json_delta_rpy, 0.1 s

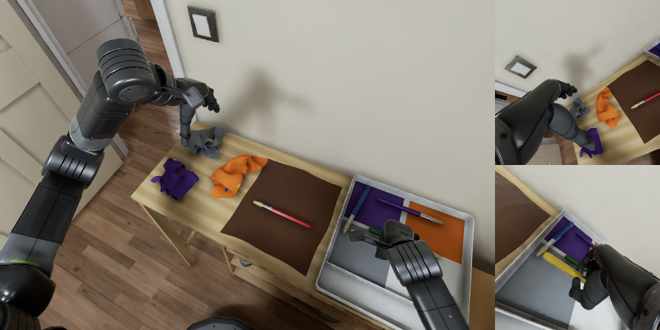R 544 -285 895, 0 0 -100, 100 0 0, 3, tips 18 33 106, 18 58 108, 7 44 64, -10 42 57, -21 41 52. L 498 189 1184, 0 0 -100, -100 0 0, 96, tips 15 12 123, 21 -106 124, 4 -106 125, -13 -107 122, -28 -104 102. Base. Camera 182 -123 1613, 50 31 -81, 47 -88 -5

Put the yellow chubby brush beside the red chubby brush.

{"right": {"position": {"x": -1.7, "y": 14.7, "z": 0.5}, "grip": 0.00}}
